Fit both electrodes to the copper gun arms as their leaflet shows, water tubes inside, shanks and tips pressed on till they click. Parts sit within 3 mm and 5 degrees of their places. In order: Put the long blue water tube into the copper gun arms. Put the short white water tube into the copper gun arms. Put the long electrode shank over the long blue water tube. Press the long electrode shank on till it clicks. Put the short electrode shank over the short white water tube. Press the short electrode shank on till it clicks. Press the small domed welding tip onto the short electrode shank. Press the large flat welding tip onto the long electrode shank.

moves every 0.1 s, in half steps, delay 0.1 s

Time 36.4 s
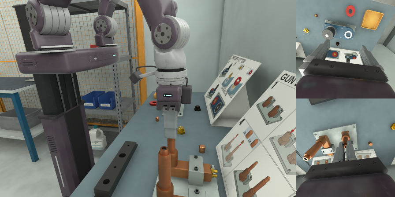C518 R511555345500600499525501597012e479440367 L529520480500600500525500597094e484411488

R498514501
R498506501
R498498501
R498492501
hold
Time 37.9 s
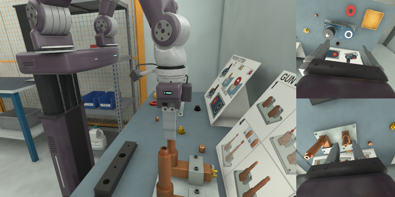C518 R511553345500600499525501597041e478438367 L530520479500600500525500597094e484411488

R494466552500490500500
R492474582500480500500
R491486602500476500500
R490494612501474502500
R491498614503474501500
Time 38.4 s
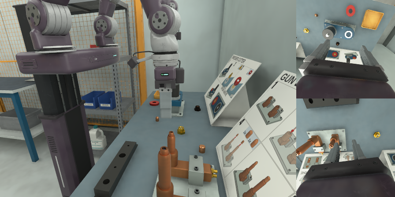C518 R510547364500600499511501599041e477430377 L529520479500600500525500597094e484411488

R490500612503474501500
R489500610503474501500
R490500612503474501500
R490498612502476499500
R490500612500476500500
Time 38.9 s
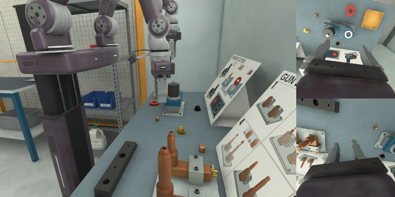C518 R508547394500600499487501599041e479427396 L530520479500600500525500597094e484411488

R490500612501474502500
R490506612503472501500
R490522608503470501500
R491540599503470501500
R494566578503480501500
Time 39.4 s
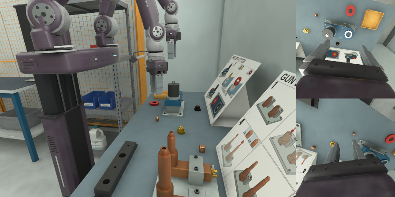C518 R506550423500600499463501593041e479428416 L530520479500600500525500597094e484411488

R494588557
R495598532e545582535 Le500502500
R496596512
R497576502
R497550499
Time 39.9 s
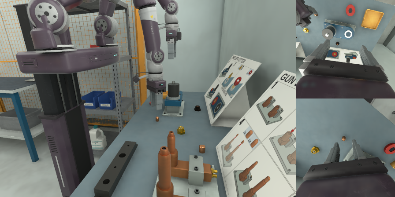C518 R506573434499600499457500590041e488447428 L530521479500600500525500597094e484411488

R497524499
R497508499501500497500
hold
hold
hold
